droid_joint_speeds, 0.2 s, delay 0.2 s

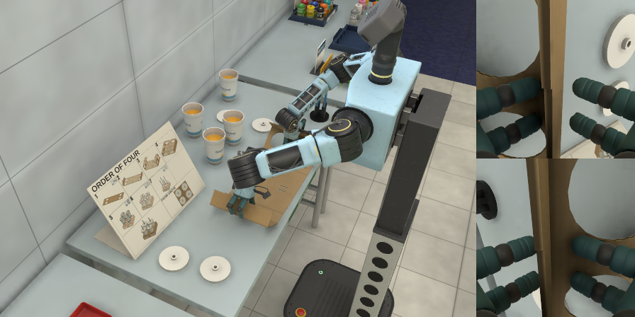R joints 53 37 -96 97 -138 103 159, 382 -263 64, 0 -61 -79, -1 79 -61, 24, tips 19 -20 109, 19 20 109, -19 20 109, -19 -21 109. L joints 70 36 -116 100 -124 90 168, 381 262 64, 0 54 -84, -1 84 54, 24, tips 19 21 109, 19 -20 109, -19 -20 109, -19 21 109. Torso joints 845. Base. Camera -152 1249 1325, 36 -66 -66, -88 -48 0

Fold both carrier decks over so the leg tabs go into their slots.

[0.04, -0.01, 0.05, 0.10, 0.05, 0.10, 0.03, 0.61, 0.000, -0.073, 0.048, 0.000, 0.077, 0.055, 0.000, 0.072, 0.060, 0.000, -0.074, 0.055, 0.06, -0.02, 0.05, 0.09, 0.06, 0.10, 0.03, 0.61, 0.000, 0.070, 0.050, 0.000, -0.078, 0.057, 0.000, -0.076, 0.057, 0.000, 0.075, 0.057, 0.000, 0.000, 0.000, 0.00]
